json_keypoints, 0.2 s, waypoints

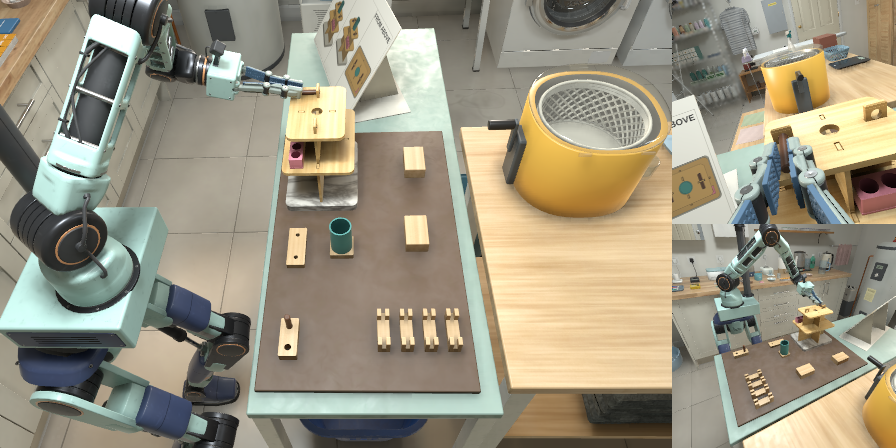R 358 450 239, 96 0 -27, 1 -100 0, 11. Base. Camera 515 -478 953, -6 61 -79, 100 3 -5
{"arm": {"points": [242.5, 449.1, 271.8, 358.0, 464.9, 239.4, 358.1, 434.3, 239.5]}, "base": [0.0, 0.0, 0.000]}

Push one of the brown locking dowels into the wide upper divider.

{"arm": {"points": [248.4, 448.0, 271.8, 363.9, 458.6, 239.4, 364.0, 438.6, 239.5]}, "base": [-0.1, 0.1, 0.000]}
